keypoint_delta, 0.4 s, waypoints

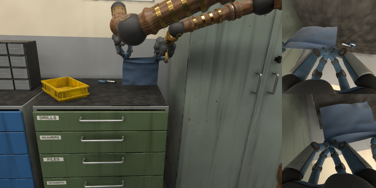R 113 167 1257, -23 60 77, -65 -68 33, 2, tips 0 -10 180, 12 -2 180, -1 12 182, -12 3 180. L -90 163 1247, 11 90 43, -64 40 -66, 2, tips 0 11 180, 8 0 179, -1 -10 180, -13 -3 180. Camera 1344, 1 31 95, 100 -3 0

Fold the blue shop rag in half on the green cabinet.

R500498501498501499504507497t500513493i482501489m501477486r519497489 L501500500502498503496501497t500486492i484500491m501518489r518503490
